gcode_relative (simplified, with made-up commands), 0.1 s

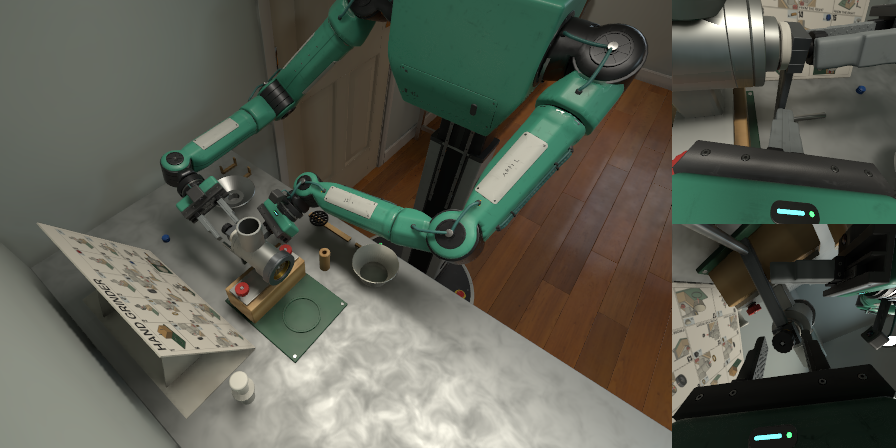R 610 -261 162, 13 97 -22, -92 20 33, 44. L 580 -231 86, 84 -27 -47, -31 -95 0, 0. Base. Camera 889 285 864, -50 -39 -77, -63 77 2

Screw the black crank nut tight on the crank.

T1 G91 G1 X0.6 Y0.0 Z0.0 A-1.7 B-10.0 C2.7 S44.3
